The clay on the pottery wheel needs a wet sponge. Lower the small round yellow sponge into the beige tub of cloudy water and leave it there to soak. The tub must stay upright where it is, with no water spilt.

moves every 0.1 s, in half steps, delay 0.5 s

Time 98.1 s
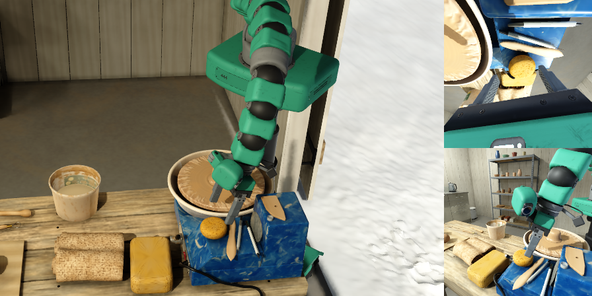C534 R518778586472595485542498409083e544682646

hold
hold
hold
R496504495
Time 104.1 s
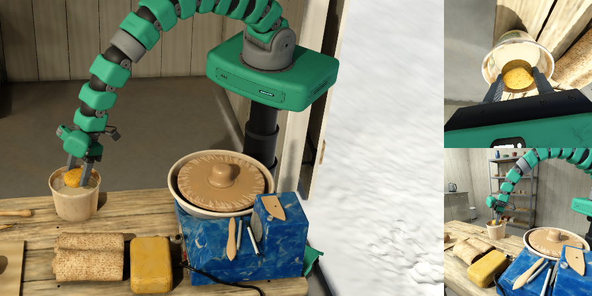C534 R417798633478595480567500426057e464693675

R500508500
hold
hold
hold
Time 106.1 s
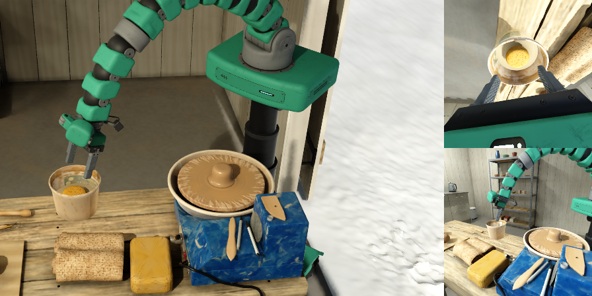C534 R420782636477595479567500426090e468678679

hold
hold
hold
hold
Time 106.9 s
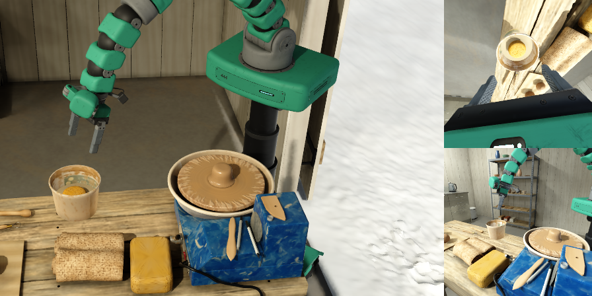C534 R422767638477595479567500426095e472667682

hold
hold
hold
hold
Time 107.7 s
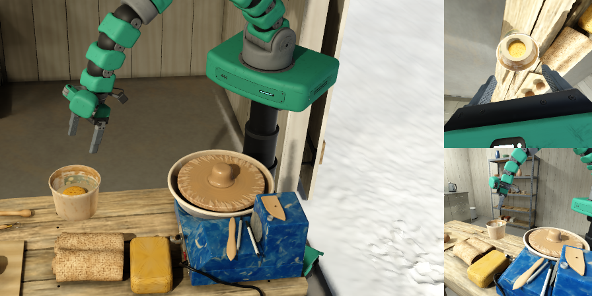C534 R422767638477595479567500426095e472667682

hold
hold
hold
hold
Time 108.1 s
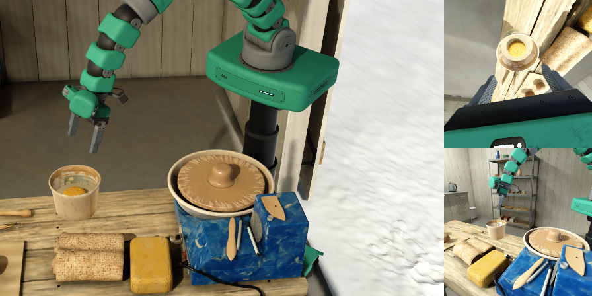C534 R422767638477595479567500426095e472667682

hold
hold
hold
hold
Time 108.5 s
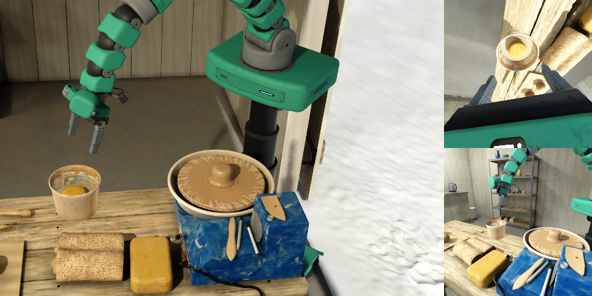C534 R422767638477595479567500426095e472667682

done
